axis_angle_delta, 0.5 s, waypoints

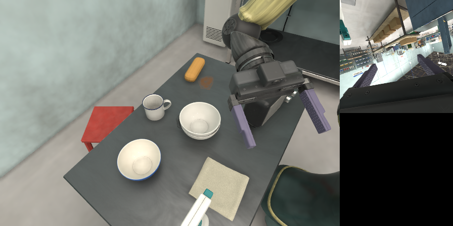R 307 348 381, -71 64 -28, -69 -72 7, 110. Camera 331 593 668, 43 -46 -77, -79 -61 -8

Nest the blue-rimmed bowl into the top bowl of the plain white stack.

position: 3.1 0.4 -2.9; rotation: -0.51 -0.85 -0.12 8.3; gripper: 4.7
